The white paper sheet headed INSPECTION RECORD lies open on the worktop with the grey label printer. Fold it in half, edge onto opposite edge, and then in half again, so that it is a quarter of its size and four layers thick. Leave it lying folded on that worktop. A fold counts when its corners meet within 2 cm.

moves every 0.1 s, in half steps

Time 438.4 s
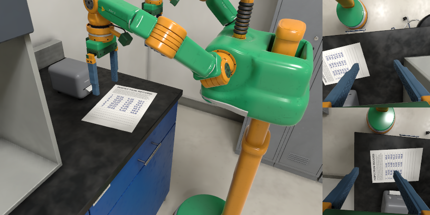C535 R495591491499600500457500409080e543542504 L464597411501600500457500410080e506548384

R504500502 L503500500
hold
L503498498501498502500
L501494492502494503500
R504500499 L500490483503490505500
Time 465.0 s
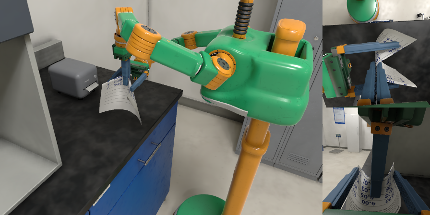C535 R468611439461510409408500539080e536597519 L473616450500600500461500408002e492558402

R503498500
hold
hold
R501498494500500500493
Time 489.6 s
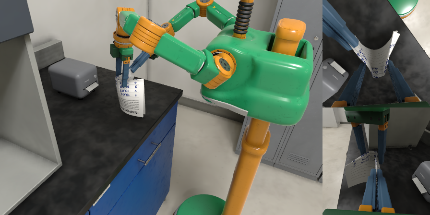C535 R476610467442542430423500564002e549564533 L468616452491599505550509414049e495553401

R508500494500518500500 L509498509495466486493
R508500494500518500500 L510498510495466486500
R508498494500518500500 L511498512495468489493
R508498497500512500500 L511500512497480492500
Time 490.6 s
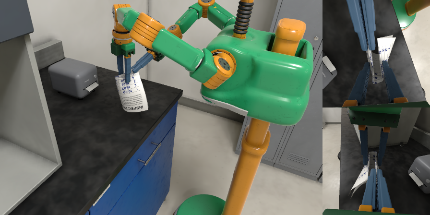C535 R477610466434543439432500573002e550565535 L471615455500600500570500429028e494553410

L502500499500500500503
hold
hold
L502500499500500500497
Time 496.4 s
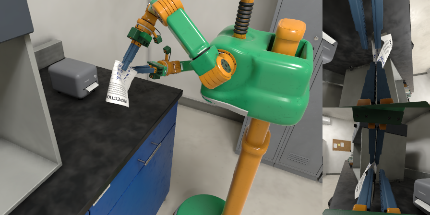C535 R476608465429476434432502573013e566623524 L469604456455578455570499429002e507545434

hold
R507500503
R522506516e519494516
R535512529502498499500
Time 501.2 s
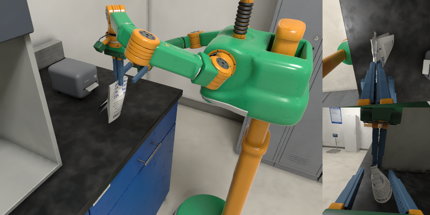C535 R471611452458510410410501543056e543599527 L468614444500600500410500543002e492560400

R490500475
hold
hold
hold
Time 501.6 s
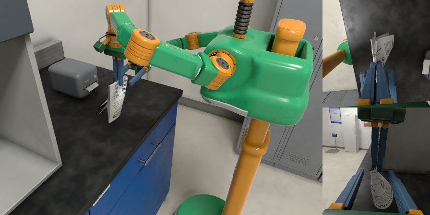C535 R469611448457510410410501543056e541599525 L468614444500600500410500543002e492560399

R503498500 L503500500
hold
R503498500
R504498502
hold
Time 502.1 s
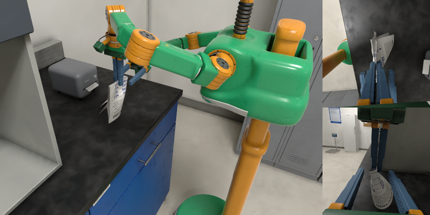C535 R469611448457510410410500543056e541599525 L468614444500600500410500543002e492560399

hold
hold
R503500500500500500460
R503500500500500500460
R503498500500500500460
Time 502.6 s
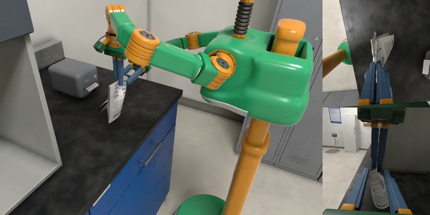C535 R469611449457510410410501543024e541599525 L468614444500600500410500543002e492560399

R503498500500500503476
hold
R503500500500500500500
hold
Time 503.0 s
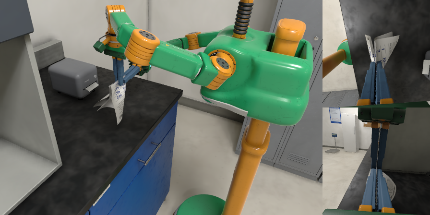C535 R469611449457510410410500543002e541599525 L468614444500600500410500543002e492560400

hold
hold
hold
hold
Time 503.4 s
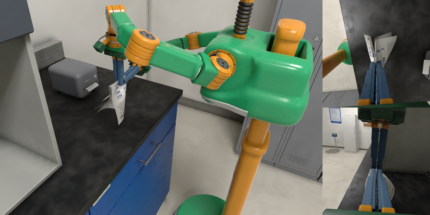C535 R469611449457510410410500543002e541599525 L468614444500600500410500543002e492560400

hold
hold
hold
hold
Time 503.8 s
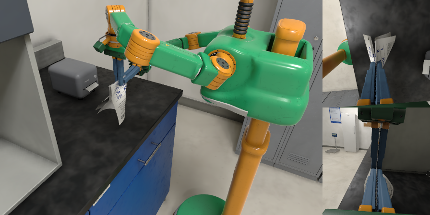C535 R469611449457510410410500543002e541599525 L468614444500600500410500543002e492560400

hold
hold
hold
R503498500500500500540
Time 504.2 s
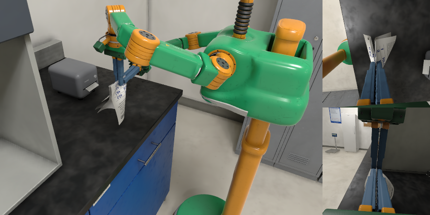C535 R469611449457510410410500543002e541599525 L468614444500600500410500543002e492560400

R503498500500500500540
R503498500500500500540
R504500499500500500540
R504500499500500500531
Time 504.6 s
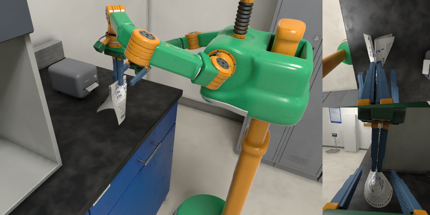C535 R469611449457510410410500543065e541599525 L468614444500600500410500543002e492560399

hold
R503500500
R501518502
R498540501
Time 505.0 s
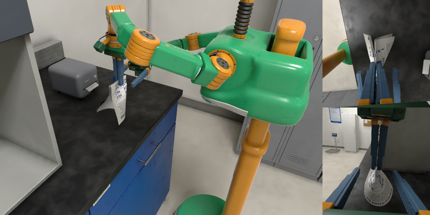C535 R469613449457510410410500543075e541600525 L468614444500600500410500543002e492560399

R495552493
R491550484
R493532487
R500512493
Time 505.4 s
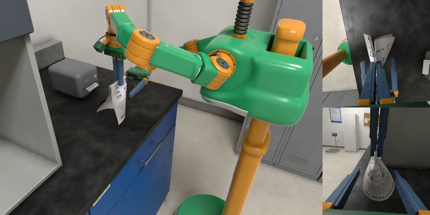C535 R467622446457510410410500543075e540606519 L468614444500600500410500543002e492560400

hold
R504500502
hold
R503500500500500500460
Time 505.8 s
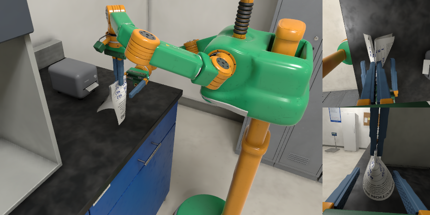C535 R467622446457510410410500543075e540606519 L468614444500600500410500543002e492560399

R504498499500500500460
R506498501500500500460
R507498503500500500460
R506498501500500500490
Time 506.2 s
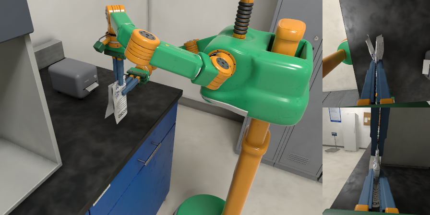C535 R467622446457510410410500543009e540606519 L468614444500600500410500543002e492560399

R503498500498500501495
R503498500498500501494
R503500500500500500481
hold
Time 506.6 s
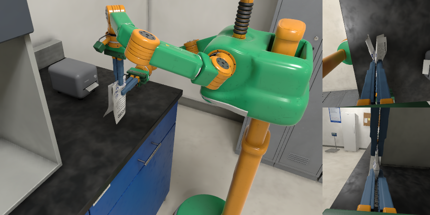C535 R467622446457510410410500543002e540606519 L468614444500600500410500543002e492560400

hold
hold
hold
hold
hold
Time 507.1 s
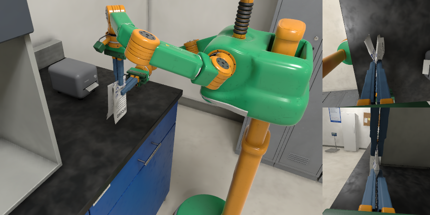C535 R467622446457510410410500543002e540606519 L468614444500600500410500543002e492560399

hold
hold
R506498501500500500540
R504498502500500500540
R503500500500500500540
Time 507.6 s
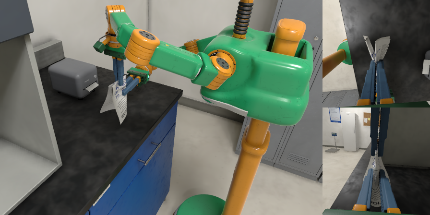C535 R468622447457510410410500543024e540606519 L468614444500600500410500543002e492560399

R503500500500500500540
R504498499500500500538
hold
hold
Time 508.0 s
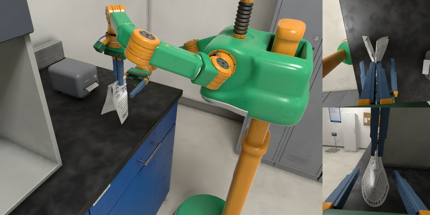C535 R468622446457510410410500543080e540606519 L468614444500600500410500543002e492560399

hold
R503502500
R501524502
R500550503
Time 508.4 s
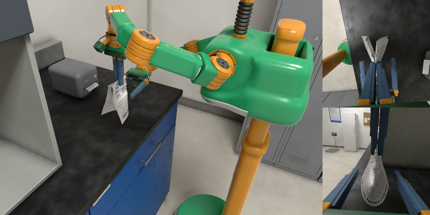C535 R467624446457510410410500543080e540607518 L468614444500600500410500543002e492560399

R496564501
R494566495
R497546492
hold
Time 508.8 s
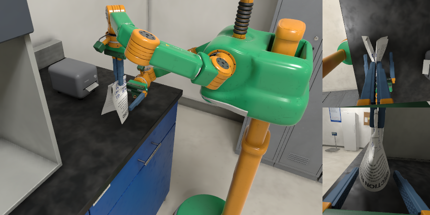C535 R466635446457509410410500543080e539612509 L468614444500600500410500543002e492560400

hold
hold
hold
R506500498501516502493
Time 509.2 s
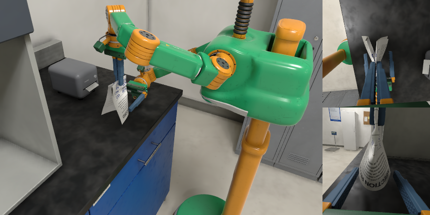C535 R466636446457510410410500543080e539612509 L468614444500600500410500543002e492560400

R512500496501528502500
R516496498500522500493
R510496500
R503498500498500501493
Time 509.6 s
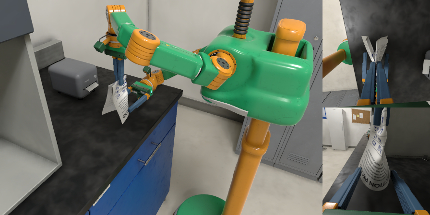C535 R467636445445511417417500555067e545616515 L468614444500600500410500543002e492560399

R500500500498500501500
R502500499500500500493
hold
R503498498500500500493
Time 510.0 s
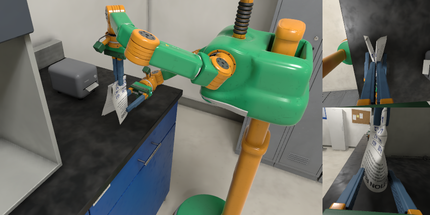C535 R467636445445510417417500555053e545616515 L468614444500600500410500543002e492560400

hold
R502498499500500500493
R502498499
R502500499500500500493
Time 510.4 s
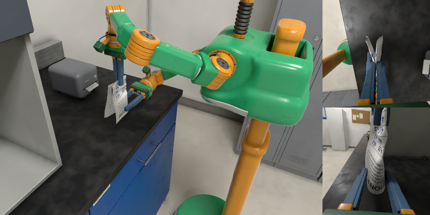C535 R467636444445510417417500555039e545616514 L468614444500600500410500543002e492560400

R502500499
R502498499500500500493
hold
R503498500500500500493
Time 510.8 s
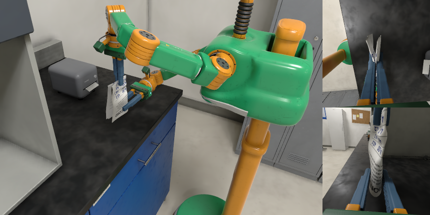C535 R466636444445510417417500555025e544616514 L468614444500600500410500543002e492560400

hold
hold
R502500499498500501493
R502500496
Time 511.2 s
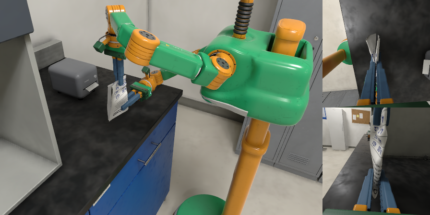C535 R466636444445510417417500555012e544616514 L468614444500600500410500543002e492560400

R501498494500500500496
R500498497
R502498499500500500497
hold
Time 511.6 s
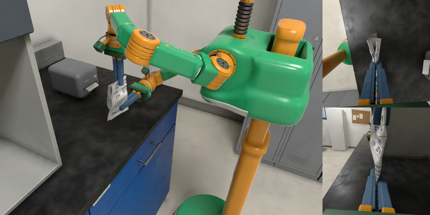C535 R466636443445510417417500555002e544616513 L468614444500600500410500543002e492560400

hold
R502500499
R502500499500500500497
R503498500500500500504
hold
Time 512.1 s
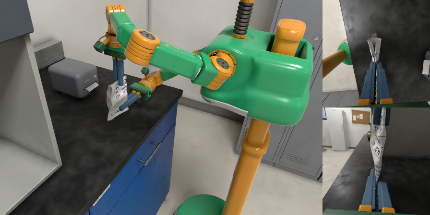C535 R466636443445510417417501555002e544616513 L468614444500600500410500543002e492560400

hold
hold
hold
L503500500500500500538
hold
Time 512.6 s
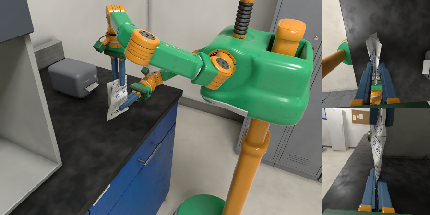C535 R466636443445510417417501555002e544616513 L468614444500600500410500543026e492560400

R503500500
hold
L504492502
L504478502
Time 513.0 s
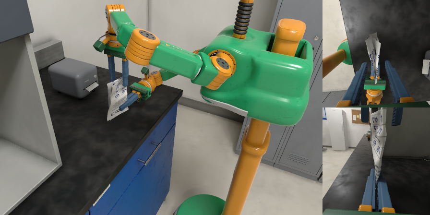C535 R466636443445510417417500555002e544616513 L468613444500600500410500543040e492560400

L504460499
L504446499
L503452500
L504476502
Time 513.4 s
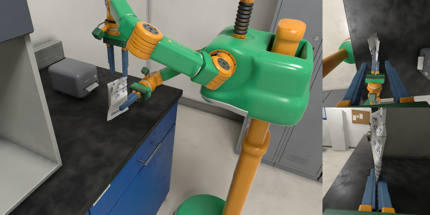C535 R466636443445510417417500555002e544616513 L468603444500600500410500543040e493557402

hold
L503500500
hold
R503498500487502482500
R503498500464506447500e491486504
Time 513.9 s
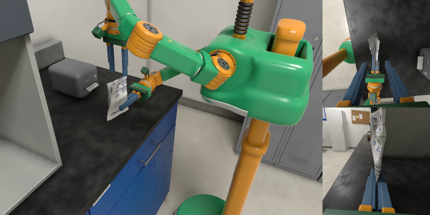C535 R466636443445510417417502555002e544616513 L468603444500600500410500543040e493557402

R503498500447510420500
R504498502442512412500
R503498500442512412500
R503498500442512412500
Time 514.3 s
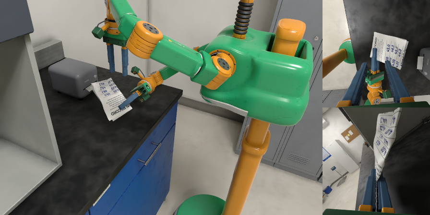C535 R466636443445510417446571545002e542613514 L468603444500600500410500543040e493557402

R503498500442510412500 L502512496
R504498502440510410500 L500536486
R506506498461508425500 L496558478
R513520493496504454500 L496568474e497526468
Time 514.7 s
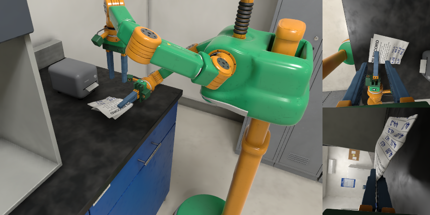C535 R466637443446512417503599513002e540610515 L467610442500600500410500543040e492560398

R517530493523496474500 L496570474
R520534493532492479500 L496574478
R521534495535492480500 L497578482
R518534494535494480500 L497580485
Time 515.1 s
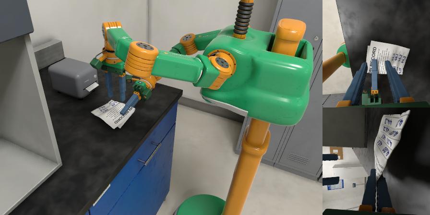C535 R469644441453537420519593532002e534599516 L466626437500600500410501543040e491566393

R515526497527494486500 L499582488
R509514499514496492500 L501584494501500502500
R506502501 L502578499
L503568500e495524506
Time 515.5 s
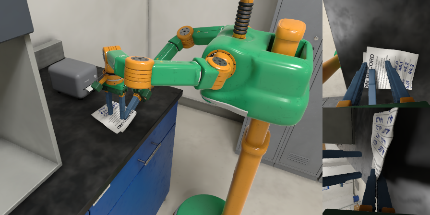C535 R471648441458550424525587543002e531591513 L465644435500600500410501543040e490574392

L503556500e496516508
L503544500
L503528500
L503512500
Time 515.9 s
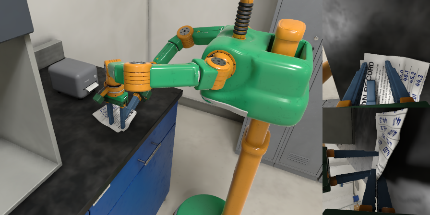C535 R471648441458550425525587544002e531591513 L465653435500600500410500543040e490577393

hold
hold
R503496500500500500513
R503492500 L502504499
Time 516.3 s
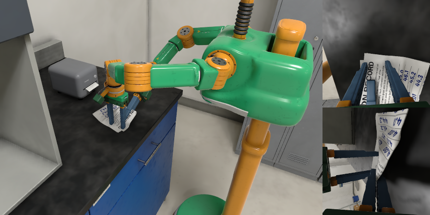C535 R471648441457550425525586544004e531591513 L466653435500600500410500543040e490577393

L502492499
L502476499
L503466500
L504464502
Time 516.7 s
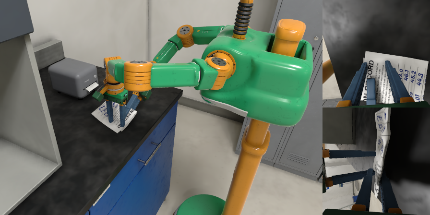C535 R471647441458550425525586544015e531591513 L465650435500600500410500543040e490576392

L504476502
L503490500
hold
hold
hold
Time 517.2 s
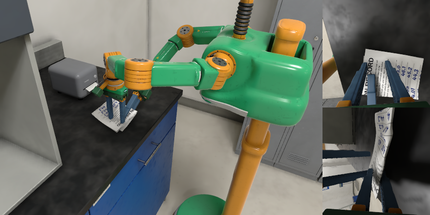C535 R471647441458550425525587544015e531591513 L465647435500600500410500543040e490575392

hold
R504500502
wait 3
L497518495500512500500
L493534490500524500500
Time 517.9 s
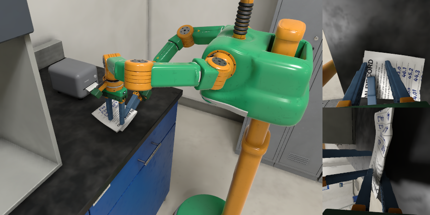C535 R471647441458550425525587544015e531591513 L465648435500600500411500546040e490575392

L495534493500520500500
R505498504 L499524498
R514496517 L503514500
R522492534
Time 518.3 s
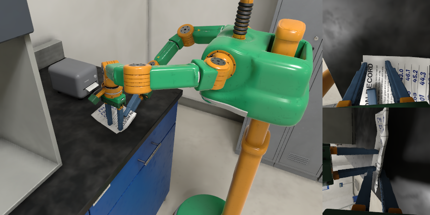C535 R472646443457550425525587544015e531590515 L464654434501600500416500554040e490578392

R526488543
R528484546
R531482549
R530478552
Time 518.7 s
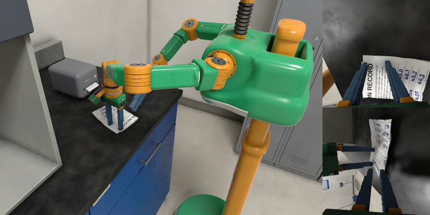C535 R478643453457550425525587544015e536587524 L464654434500600500416500554040e490578392

R532476551
R531472549 L501496502
R529470548e531464532 L500476507e500498503
R528468546e530462528 L498450514e498480511
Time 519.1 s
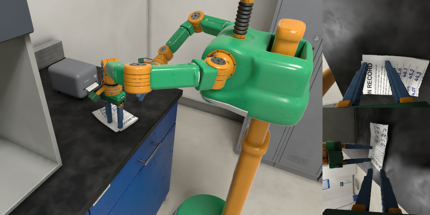C535 R483637463457550425525587543015e543581532 L464650435501600500416500554040e490578392

R526466540 L496438525498502501500e496470522
R523468535 L494436536498504501500e494468536
R515480521 L492440550500512500500
L489448557500518500500
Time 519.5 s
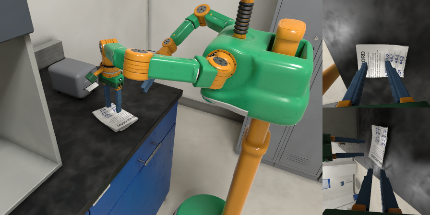C535 R487632469457550425525587543015e549575537 L462639442500600500418500557040e489571399

L494470539500514500500
R503500500
L502498499
hold
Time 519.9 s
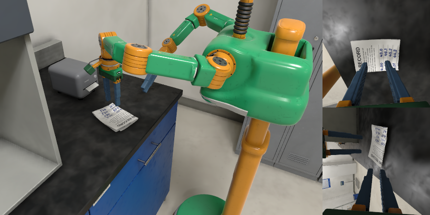C535 R487632469457550425525587543015e549575537 L461635447500600500421501562040e488570404

hold
L503500500
R501500502
R500500500
